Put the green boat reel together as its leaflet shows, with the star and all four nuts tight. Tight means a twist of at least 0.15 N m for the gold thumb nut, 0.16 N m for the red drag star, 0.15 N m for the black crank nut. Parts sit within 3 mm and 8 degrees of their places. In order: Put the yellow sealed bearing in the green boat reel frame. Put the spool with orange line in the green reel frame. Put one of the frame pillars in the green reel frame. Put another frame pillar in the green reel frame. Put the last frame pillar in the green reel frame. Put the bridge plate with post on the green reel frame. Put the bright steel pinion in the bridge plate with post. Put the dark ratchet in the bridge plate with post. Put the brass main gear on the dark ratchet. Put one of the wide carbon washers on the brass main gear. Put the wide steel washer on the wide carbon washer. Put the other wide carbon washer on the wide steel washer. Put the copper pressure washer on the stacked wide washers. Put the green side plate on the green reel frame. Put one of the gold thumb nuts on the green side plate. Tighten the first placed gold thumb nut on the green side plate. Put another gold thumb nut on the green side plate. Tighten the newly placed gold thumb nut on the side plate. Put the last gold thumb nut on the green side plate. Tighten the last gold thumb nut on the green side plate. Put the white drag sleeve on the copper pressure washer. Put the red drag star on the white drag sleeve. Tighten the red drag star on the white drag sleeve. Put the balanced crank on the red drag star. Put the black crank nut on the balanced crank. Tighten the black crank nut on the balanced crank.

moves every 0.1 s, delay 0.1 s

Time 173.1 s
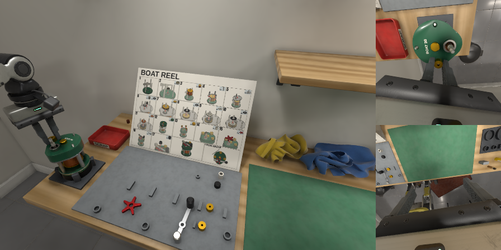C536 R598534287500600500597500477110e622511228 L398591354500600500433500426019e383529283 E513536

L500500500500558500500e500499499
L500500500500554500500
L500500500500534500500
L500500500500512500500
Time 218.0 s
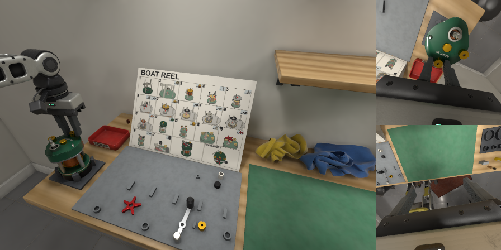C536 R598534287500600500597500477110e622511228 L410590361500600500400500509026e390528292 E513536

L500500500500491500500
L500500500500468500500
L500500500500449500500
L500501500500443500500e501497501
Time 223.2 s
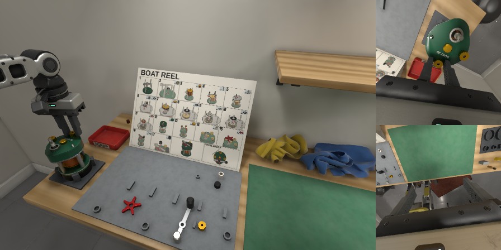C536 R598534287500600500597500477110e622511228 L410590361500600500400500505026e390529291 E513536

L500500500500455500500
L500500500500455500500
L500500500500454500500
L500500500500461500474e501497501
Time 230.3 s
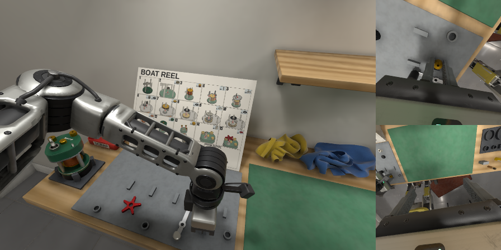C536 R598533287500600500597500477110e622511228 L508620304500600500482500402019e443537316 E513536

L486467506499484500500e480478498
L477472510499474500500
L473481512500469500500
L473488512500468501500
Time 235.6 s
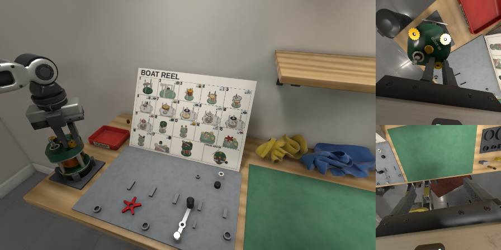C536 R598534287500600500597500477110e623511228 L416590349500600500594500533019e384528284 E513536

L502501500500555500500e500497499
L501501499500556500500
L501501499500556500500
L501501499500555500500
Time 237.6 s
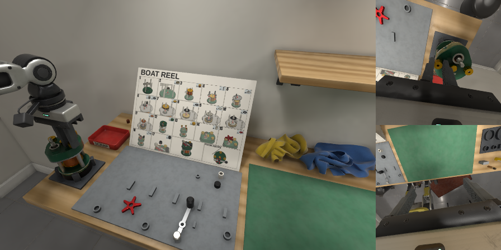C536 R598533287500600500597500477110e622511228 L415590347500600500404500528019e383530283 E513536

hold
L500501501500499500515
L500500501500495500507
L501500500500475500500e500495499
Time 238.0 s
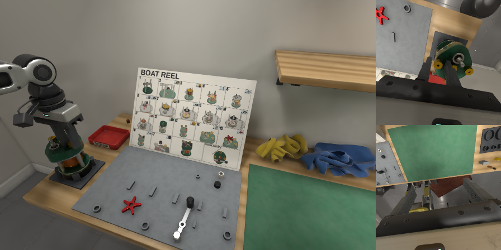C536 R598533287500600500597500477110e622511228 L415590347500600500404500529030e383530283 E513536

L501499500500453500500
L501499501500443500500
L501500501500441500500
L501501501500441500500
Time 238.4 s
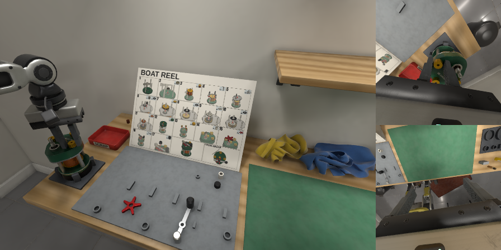C536 R598534287500600500597500477110e622511228 L416590347500600500409500460026e383529283 E513536

L501500500500442500500e501497501
L500500501500442500500
L500500501500442500500
L500500501500441500500
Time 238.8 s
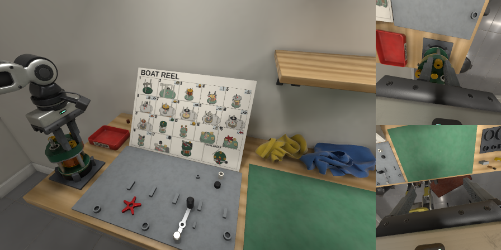C536 R598534287500600500597500477110e622511228 L416590348500600500474500403026e383528283 E513536

L500500500500441500500e501497501
L499500500500442500500
L499499500500442500500
L499500500499441500500
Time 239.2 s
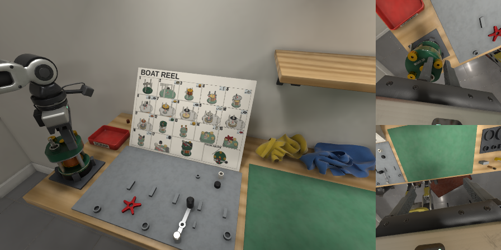C536 R598533287500600500597500477110e622511228 L416590348500600500559500419026e384528284 E513536

L500501500499441500500
L500500500500442500500e500499500
L500500500500442500500
L500500500500441500500
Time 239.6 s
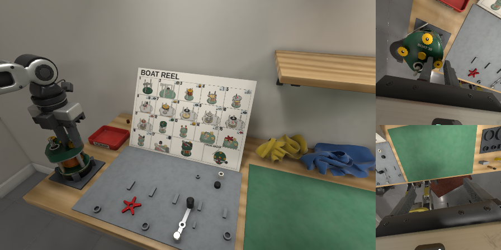C536 R598534287500600500597500477110e622511228 L416590348500600500600500495026e384529284 E513536

L500500500500441500500e500497499
L500500500500442500500
L501499500500442500500
L500500499500441500500
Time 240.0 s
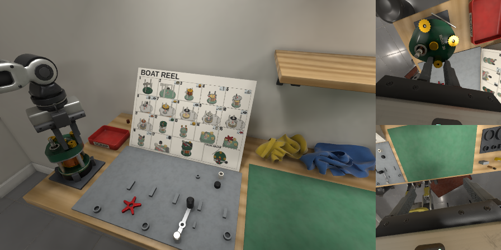C536 R598534287500600500597500477110e622511228 L416590348500600500575500567026e384528284 E513536

L499500500500441500500e500499500
L500501500500442500500
L500500500500442500500
L500500500500441500500e500499500
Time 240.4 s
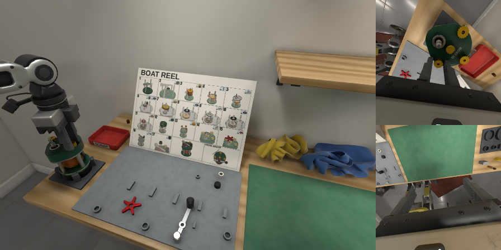C536 R598534287500600500597500477110e622511228 L416590348500600500495500600026e384528284 E513536

L500500500500445500474
L500500500500466500500
hold
hold
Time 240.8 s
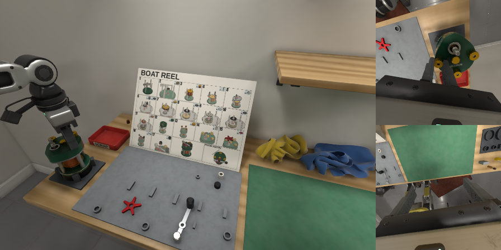C536 R598534287500600500597500477110e623511227 L416590348500600500429500570019e384528284 E513536

L500500499500504500500
L500500499500525500500
L500500500500547501500e501499501
L500500500500557500500
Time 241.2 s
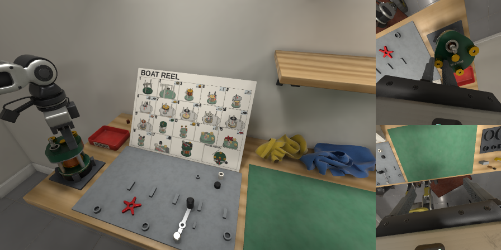C536 R598534287500600500597500477110e623511227 L416590348501600500440500580019e384528283 E513536

L500500500500558500500
L500500500500558500500e500500500
L500500500500559500500
L500500500500559500500
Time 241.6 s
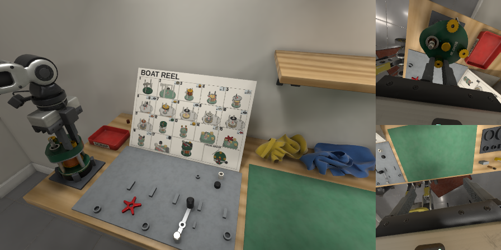C536 R598534287500600500597500477110e622511228 L416590348500600500523500597019e384528284 E513536

L500500500500558500500e500500500
L500500500500558500500
L500500500500559500500
L500500500500559499500e500498499
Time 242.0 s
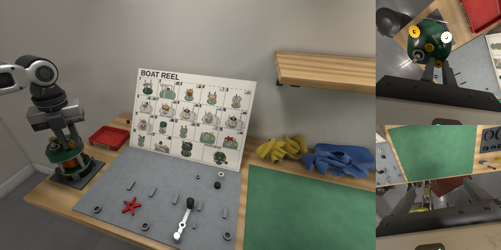C536 R598534287500600500597500477110e623511227 L416590348500600500594500533019e384529284 E513536

L500500500500559499500
L500500500500558500500
L501500500500558500500
L501500500500559500500
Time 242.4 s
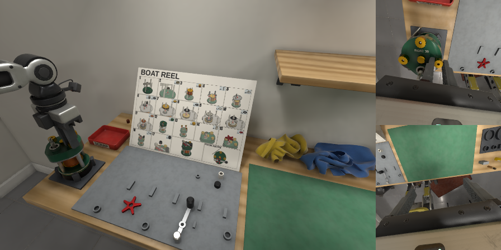C536 R598533287500600500597500477110e622511228 L416590348500600500590500457019e384528283 E513536

L501500500500559500500e500499500
L501500500500559500500
L501500500500559500500
L501500500500558500500e500498499
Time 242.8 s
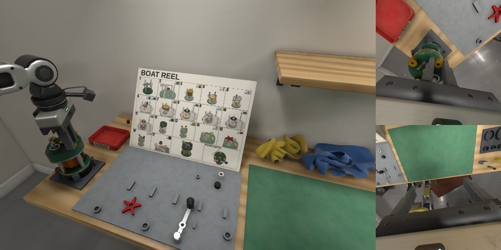C536 R598534287500600500597500477110e623511228 L416590348500600500512500401019e384529284 E513536

L501500500500558500500
L501500500500559500500
L501500500500559499500
L501500500500559499500
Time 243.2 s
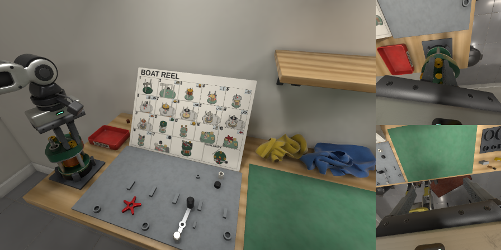C536 R598533287500600500597500477110e622511228 L416590348500600500430500429019e384528283 E513536

L501500500500559500500e500499500
L501500500500558500500
L501500500500554500500
L500500500500534500500
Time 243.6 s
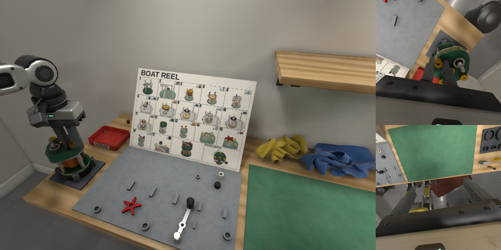C536 R598534287500600500597500477110e623511228 L416590348500600500400500508019e384529284 E513536

L500500500500512500500
hold
hold
L500500500500500500515
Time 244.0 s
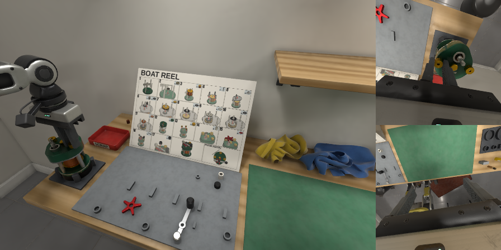C536 R598534287500600500597500477110e622511227 L416590348500600500404500528019e383530283 E513536

L500500500500500500507
L500500500500496500500
L500500500500475500500
L500500500500453500500e500497499
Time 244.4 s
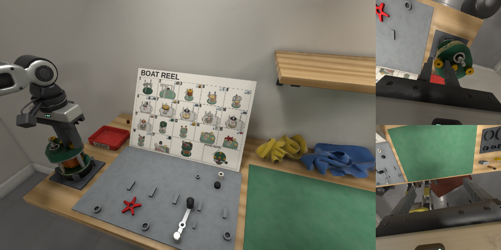C536 R598534287500600500597500477110e622511227 L416590348500600500402500521026e383530284 E513536

L500500499500443500500
L500500500500442500500
L500501500499442500500
L500500500500441500500e501497501
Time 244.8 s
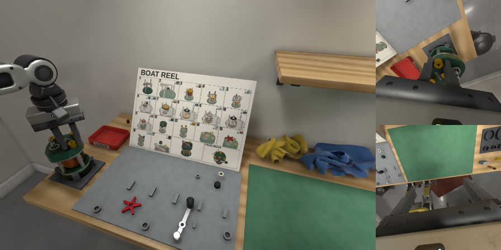C536 R598534287500600500597500477110e622511228 L416590348500600500419500441026e383529283 E513536

L500500500500441500500
L500499500500442500500
L500500500499442500500
L500500500500441500500e500499500
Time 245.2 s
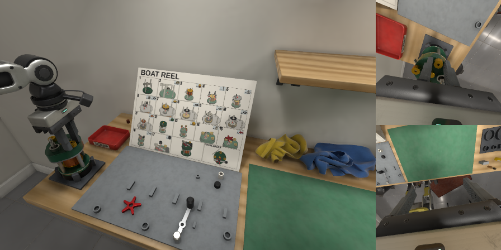C536 R598533287500600500597500477110e622511228 L416590348500600500496500400026e384529284 E513536

L500500500500441500500
L500500500500441500500
L500501500500442500500e501498501
L500500500500442500500
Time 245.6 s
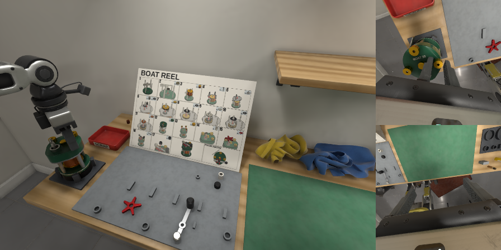C536 R598534287500600500597500477110e623511228 L416591348500600500568500426026e384529284 E513536

L500499500500441500500
L500500499500441500500
L500500500500442500500e500497499
L500500500500442500500
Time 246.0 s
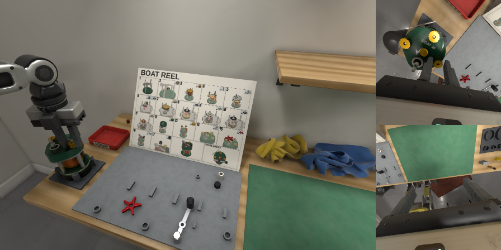C536 R598534287500600500597500477110e622511228 L416590348500600500600500506026e384529284 E513536

L500500500500441500500
L500501500500441500500
L500500500500442500500e500499500
L500500500500442500500
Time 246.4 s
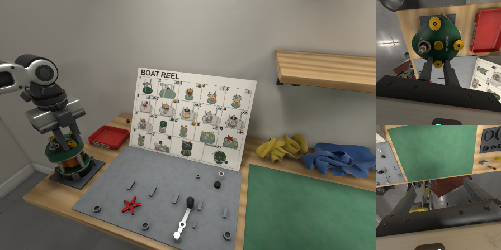C536 R598533287500600500597500477110e622511228 L416590348500600500558500582026e384528284 E513536

L500500500500441500500
L500500500500441500500e500497499
L500500500500442500500
L500499500500446500474
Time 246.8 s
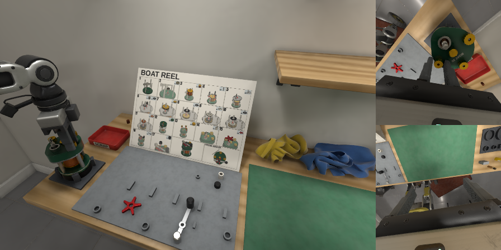C536 R598534287500600500597500477110e623511227 L416590348500600500462500593026e384527284 E513536

L499500500500466500500
L499501500501488500500
hold
L500501500500504500500
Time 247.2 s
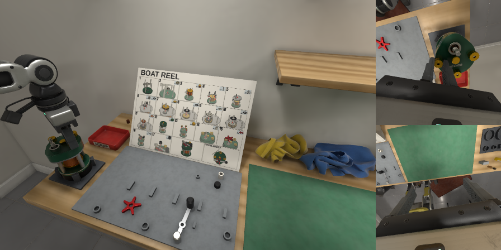C536 R598534287500600500597500477110e622511228 L416590348500600500428500569019e384528284 E513536

L500501500500525500500
L500501500500547500500
L500501499500557500500e500499500
L500501500500559500500
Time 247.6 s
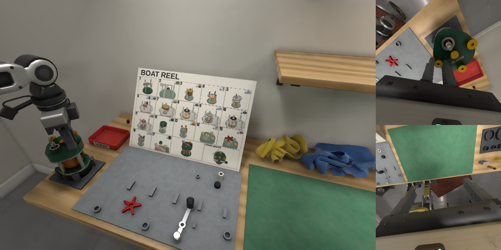C536 R598534287500600500597500477110e622511228 L416590348500600500468500595019e384528284 E513536

L499501500500559500500
L499501500500559500500
L499500500500558500500e500497499
L499500500500558500500
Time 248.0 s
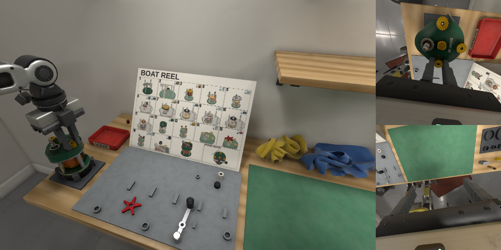C536 R598534287500600500597500477110e622511228 L416590348500600500545500590019e383529284 E513536

L500500500500559500500
L500500501500559500500
L500500501500558500500
L500500501500558500500e500500500
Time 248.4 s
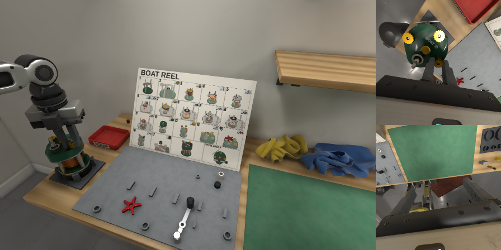C536 R598534287500600500597500477110e622511228 L416590348500600499599500511019e384528284 E513536

L500500501500559500500
L500500501500559500500
L500500501500559500500e500498499
L501500501500559499500
